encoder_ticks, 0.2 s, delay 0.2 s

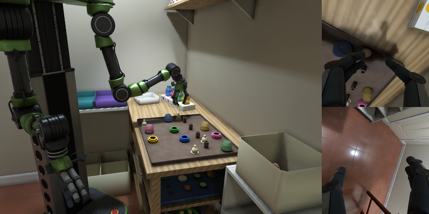R joints 14 -12 117 0 -103 0, 470 -320 856, 66 -17 -73, 71 -18 68, 126, tips 0 -75 146, 12 74 147, -12 74 147. L joints 51 6 110 -12 -78 -163, 359 596 909, 0 0 -100, 35 94 0, 43, tips 0 31 145, 12 -30 146, -12 -30 146. Torso joints 644. Base. Camera 994 -642 1350, -51 80 -32, 84 54 0
2209,1917,3382,2046,878,2051,126,0,-75,146,12,74,147,-12,74,147,2624,2111,3305,1908,1164,197,43,0,31,145,12,-30,146,-12,-30,146,644,0,0,2048

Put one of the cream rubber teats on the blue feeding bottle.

2209,1917,3382,2047,878,2051,126,0,-75,146,12,74,147,-12,74,147,2588,2055,3277,1916,1250,195,44,0,30,145,12,-30,146,-12,-30,146,644,0,0,2048
